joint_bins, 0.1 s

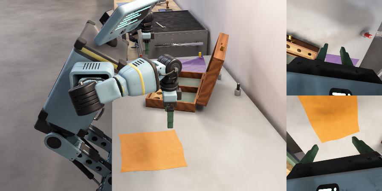R joints 31 108 19 115 114 -97 29, 387 -440 163, 0 0 -100, 0 100 0, 110. L joints 134 84 -70 135 114 -110 52, 321 361 142, 0 -1 -100, 6 100 0, 40. Torso joints 326. Base. Camera 302 -1460 794, -1 88 -47, 100 -1 -4

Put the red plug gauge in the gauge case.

128 128 128 128 128 128 128 255 126 139 129 125 125 126 116 93 128 128 128 128
